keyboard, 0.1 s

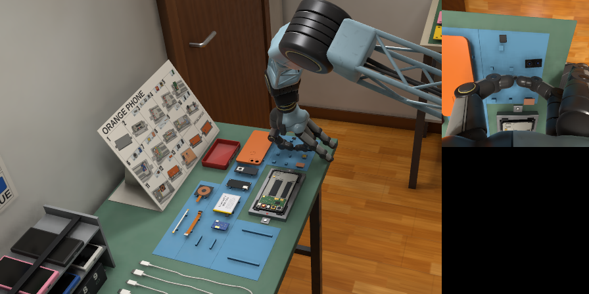R 113 1018 1350, 11 99 12, 91 -5 -40, 4, tips 0 -15 157, 30 116 165, 0 12 160, -30 120 162. Camera 1034, -7 59 81, 99 12 0

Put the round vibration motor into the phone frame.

> a8 r5 s14 x3
